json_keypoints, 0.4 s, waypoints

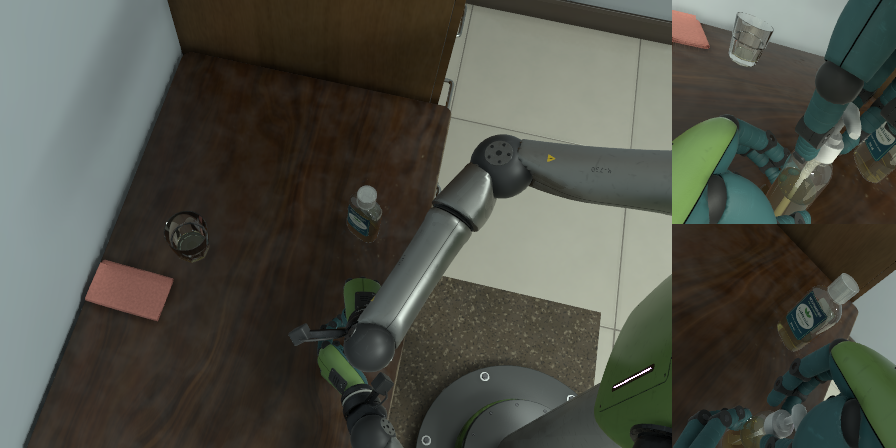R 494 66 117, 1 0 -100, 43 -90 1, 23, tips 15 25 125, 24 63 126, 7 63 125, -10 43 56, -22 42 51. L 488 69 50, 7 -88 -47, -100 -8 0, 28, tips 17 -25 124, 24 -68 126, 7 -68 125, -10 -43 56, -22 -42 51. Camera 373 413 1338, 17 -36 -92, -88 -47 2
{"right": {"points": [492.8, 65.7, 237.2, 485.1, 84.8, 117.1, 503.5, 46.5, 117.4], "thumb": [14.6, 25.5, 125.0], "index": [24.1, 63.2, 126.2], "middle": [6.8, 62.8, 125.0], "ring": [-10.3, 42.9, 55.9], "little": [-22.2, 42.0, 50.8]}, "left": {"points": [479.8, 174.3, 106.6, 464.3, 67.1, 49.7, 512.3, 70.9, 49.8], "thumb": [17.3, -24.6, 124.3], "index": [24.1, -67.6, 125.7], "middle": [6.7, -68.1, 125.0], "ring": [-9.9, -43.0, 55.8], "little": [-22.4, -41.7, 50.6]}}

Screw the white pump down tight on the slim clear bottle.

{"right": {"points": [492.3, 63.4, 236.8, 454.2, 78.5, 116.9, 531.0, 51.5, 116.7], "thumb": [14.6, 8.3, 123.8], "index": [24.1, 84.9, 125.4], "middle": [6.8, 84.8, 125.0], "ring": [-10.3, 41.5, 62.8], "little": [-22.3, 40.5, 56.6]}, "left": {"points": [479.6, 174.2, 104.8, 471.4, 67.5, 47.9, 504.9, 70.2, 47.9], "thumb": [16.1, -59.4, 111.2], "index": [21.2, -49.3, 119.3], "middle": [5.3, -50.4, 118.4], "ring": [-10.0, -43.2, 55.6], "little": [-22.1, -41.7, 50.6]}}
